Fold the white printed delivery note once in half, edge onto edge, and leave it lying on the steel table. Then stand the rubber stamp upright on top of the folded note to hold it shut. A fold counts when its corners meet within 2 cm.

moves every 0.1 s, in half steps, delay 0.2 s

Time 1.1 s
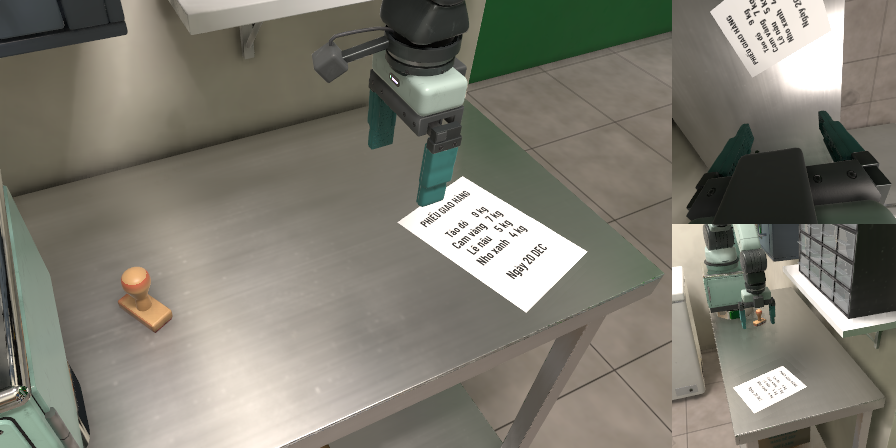C545 R521605373500600500545500411094e474486343

hold
R520514510500494500500
R554534524500486500500
R577550534500480500500
R586554536500478500500
R586554538500478500500
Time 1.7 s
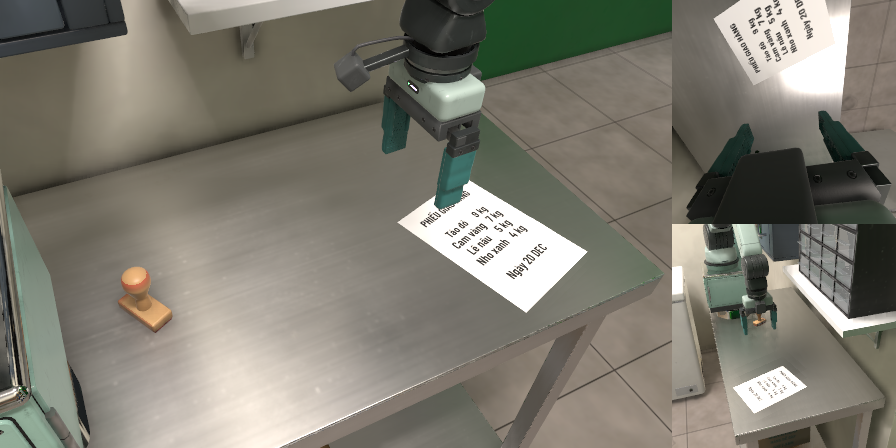C545 R530610377500600500552500415094e482494346

R586554538500478500500
R580556537500480498500
R575558534500482498500
R556558524502486498500
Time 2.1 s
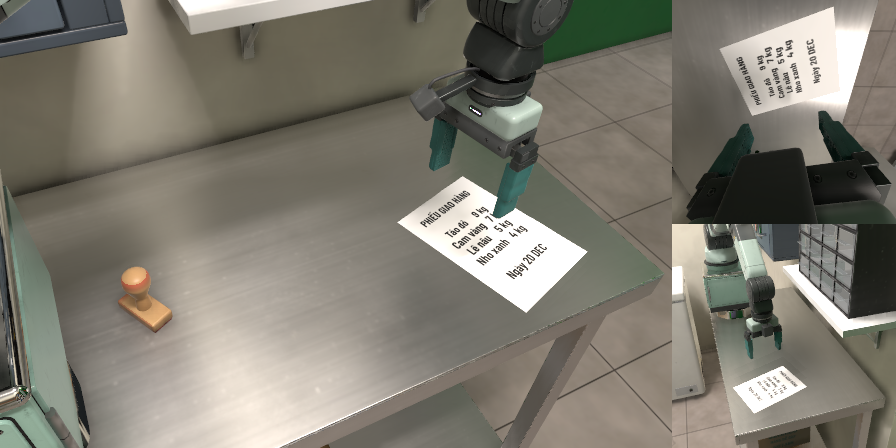C545 R547621385499600499564500423094e493513350

R534554515502492498500
R517544508500496498500
R507530506
R504516501
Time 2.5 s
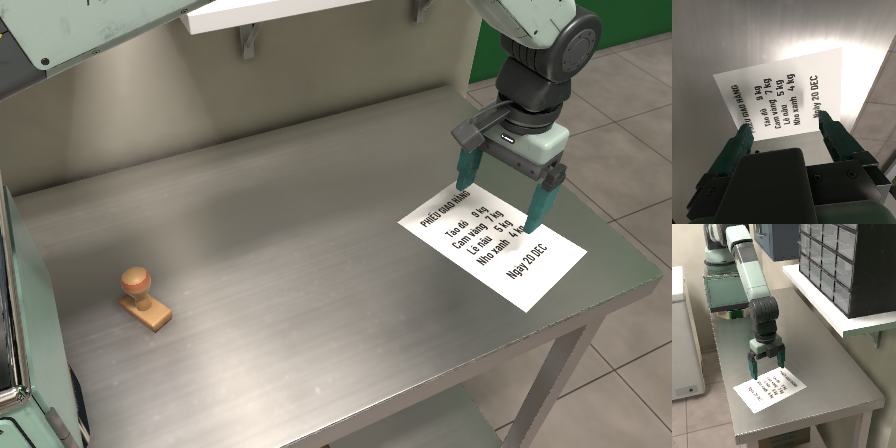C545 R555632389500600500570500428094e498529352

hold
hold
hold
R504526503
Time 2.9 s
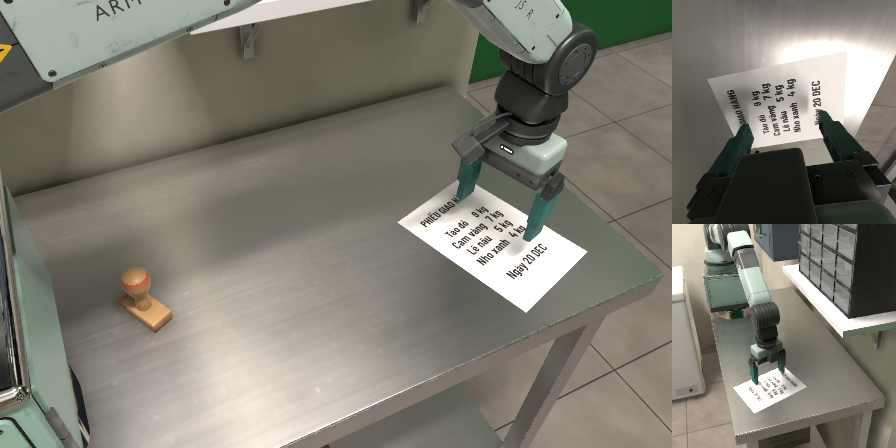C545 R556634389500600500570500428094e498530352

R505550505
R502558502
R502542502
R502528500
R500518500500500500495
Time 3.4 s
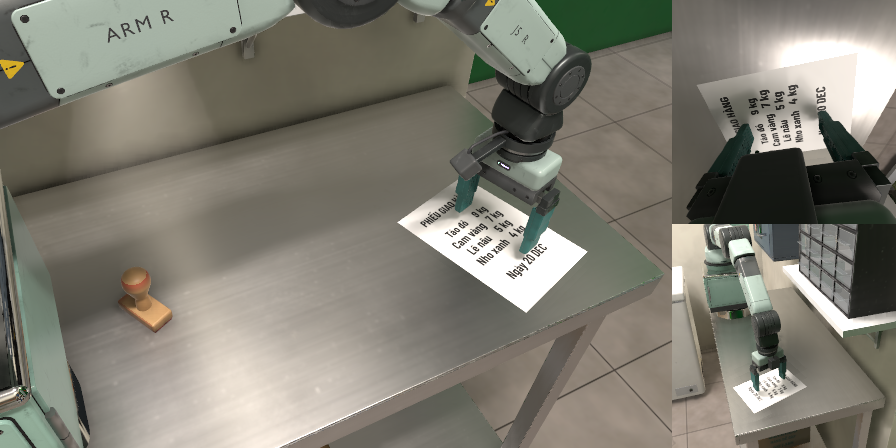C545 R556642389500600500570500428094e499537353

R500506500
R498506498500502500490
R496506497500502500490
R497506495500500500490
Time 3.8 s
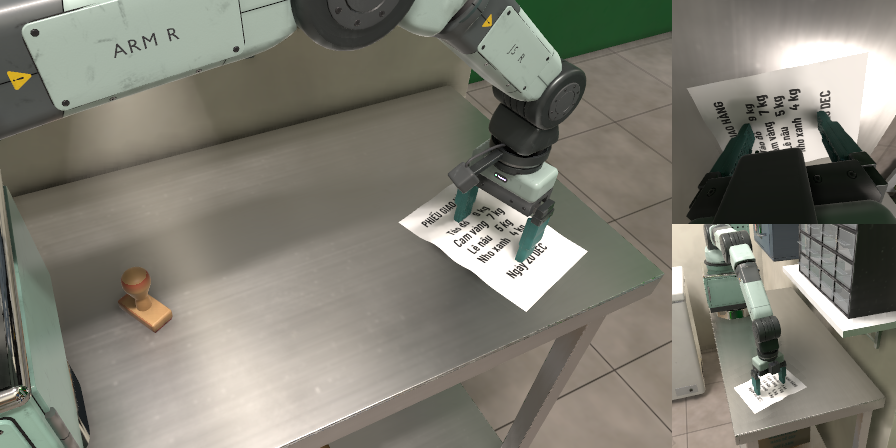C545 R556645389500600500570500428084e500540353

R495506497500500500490
R495506497500500500490
R496506497500500502490
R498506498500500502490
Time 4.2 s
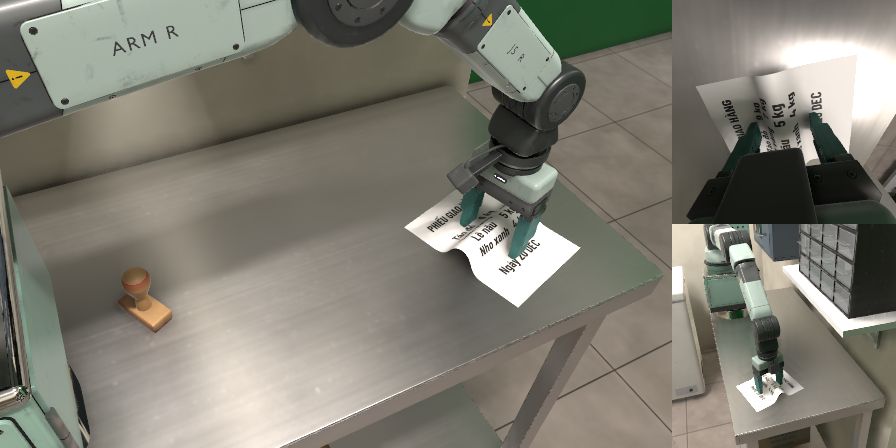C545 R556645389500600500569500428065e500539353

hold
R496506499500500500500
R496506499500500500497
R496506499500500500490
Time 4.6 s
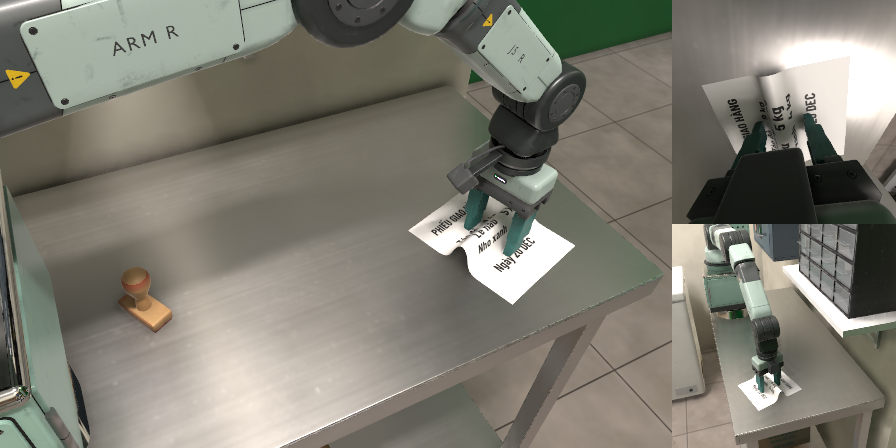C545 R556645389500600500569500428054e500540353

hold
R498506500500500500509
hold
hold
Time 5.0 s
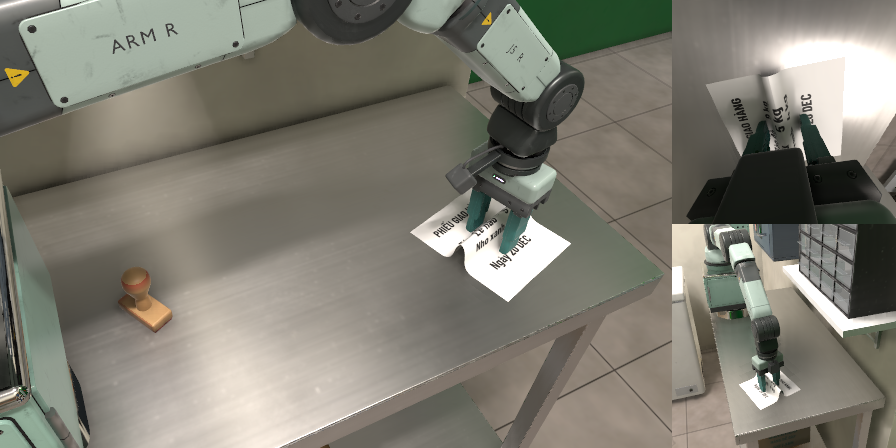C545 R556645389500600500569500428045e500539353

hold
hold
R498500500500500500490
R500496500500500500490
R500484500500500500490
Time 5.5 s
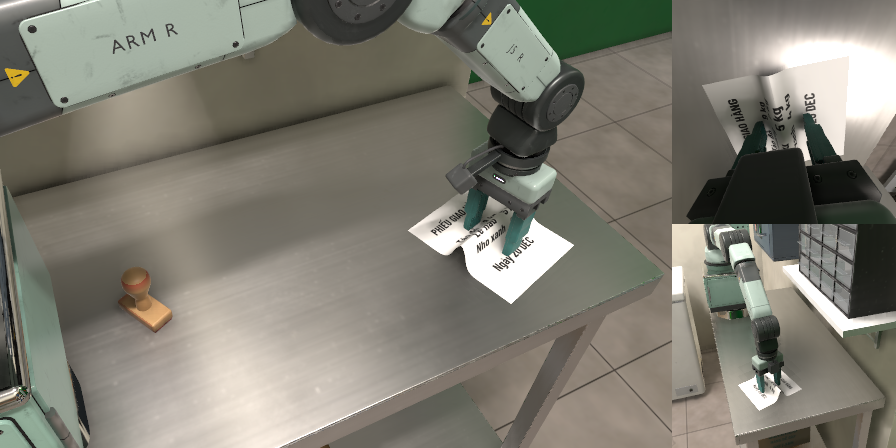C545 R556645389500600500569500428053e500539353

R500470500500500500490
R500456500500500500490
R500450500500500500490
R500446500500500500490
